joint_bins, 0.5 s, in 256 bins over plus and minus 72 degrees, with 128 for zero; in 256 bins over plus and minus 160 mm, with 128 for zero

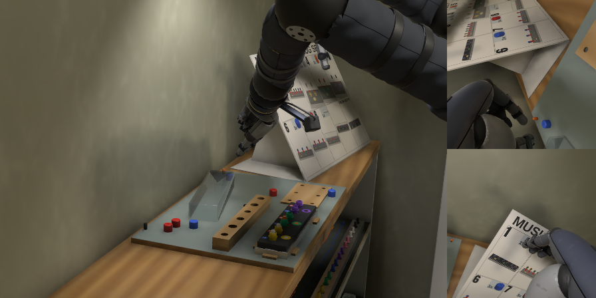R joints 106 9 -75 86 -112 99 -107, 550 47 259, 0 0 -100, 100 0 0, 96, tips 15 -12 123, 21 106 124, 4 106 125, -13 107 122, -28 104 102. L joints -45 130 31 116 73 -14 -5, 565 211 91, 53 14 -83, -32 95 -4, 5, tips 15 -33 124, 16 -61 125, 6 -44 74, -10 -40 66, -21 -39 59. Torso joints 579. Camera -274 1198 446, 65 -71 -27, -74 -68 3

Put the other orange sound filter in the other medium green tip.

128 128 128 128 128 128 128 255 128 128 128 128 128 128 128 128 128 128 128 128 128 128 128 111 140 138 112 120 132 136 14 128 128 128 128 128 128 128 128 128 128 128 128 128 128 128 128
